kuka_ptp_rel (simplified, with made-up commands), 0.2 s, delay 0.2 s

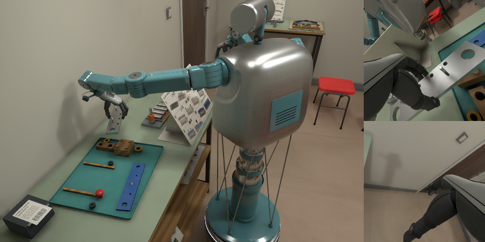R joints 48 18 -23 116 20 -113 30, 516 -180 242, 0 0 -100, 100 0 0, 96, tips 15 -12 123, 21 106 124, 4 106 125. L joints 79 61 -73 33 105 -115 -143, 387 564 157, 0 0 -100, 48 88 0, 52, tips 16 -10 125, 25 -77 125, 7 -77 125. Torso joints 345. Base. Camera -771 835 898, 72 -40 -57, -50 -86 -3

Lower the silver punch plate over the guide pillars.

R: PTP_REL {A1 -0.03, A2 0.05, A3 0.06, A4 0.00, A5 0.05, A6 0.04, A7 -0.03}
L: PTP_REL {A1 -1.02, A2 0.82, A3 0.81, A4 4.80, A5 1.15, A6 0.83, A7 3.06}
L: GRIP(37.3)
SET_base({forward 0.2, left -0.2, turn_left -0.01})
